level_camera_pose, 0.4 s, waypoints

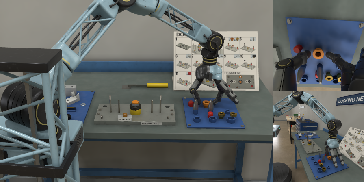R 305 717 1529, 0 100 0, 100 0 -4, 46, tips 0 -36 176, 30 125 157, 0 33 178, -30 124 158. Base. Camera 750, 0 40 92, 100 1 0
R576679632500600500600500496046t500500500i500500500m500500500r500500500 B500500500

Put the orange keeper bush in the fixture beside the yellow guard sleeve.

R576679632500600500600500496017t500509499i500499500m500490500r500502499
